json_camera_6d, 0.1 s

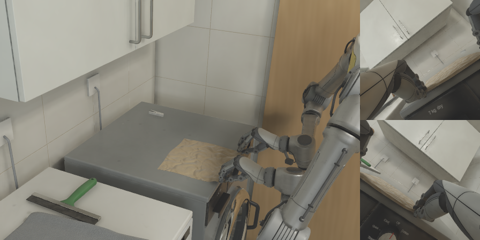R 236 111 1566, -69 47 55, -60 -80 -7, 0, tips 17 41 136, 26 53 136, 7 55 137, -11 51 132. L 151 192 1391, -70 47 55, 60 80 8, 0, tips 17 -40 135, 25 -51 135, 7 -53 137, -11 -52 131. Camera 787, 4 -90 -43
{"right": {"position": [0.236, 0.111, 1.566], "rotation": [-0.404, 0.379, -0.832, -0.596, -0.800, -0.075], "gripper": 0.000, "thumb": [0.017, 0.041, 0.136], "index": [0.026, 0.053, 0.136], "middle": [0.007, 0.055, 0.137], "ring": [-0.011, 0.051, 0.132]}, "left": {"position": [0.151, 0.192, 1.391], "rotation": [0.402, -0.379, 0.834, 0.596, 0.799, 0.076], "gripper": 0.000, "thumb": [0.017, -0.040, 0.135], "index": [0.025, -0.051, 0.135], "middle": [0.007, -0.053, 0.137], "ring": [-0.011, -0.052, 0.131]}}

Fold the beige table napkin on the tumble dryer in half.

{"right": {"position": [0.221, 0.088, 1.563], "rotation": [-0.404, 0.379, -0.833, -0.654, -0.756, -0.027], "gripper": 0.000, "thumb": [0.019, 0.054, 0.132], "index": [0.024, 0.047, 0.133], "middle": [0.007, 0.049, 0.134], "ring": [-0.011, 0.051, 0.132]}, "left": {"position": [0.137, 0.168, 1.388], "rotation": [0.402, -0.380, 0.833, 0.655, 0.755, 0.029], "gripper": 0.000, "thumb": [0.019, -0.053, 0.131], "index": [0.023, -0.046, 0.132], "middle": [0.006, -0.049, 0.134], "ring": [-0.011, -0.052, 0.131]}}
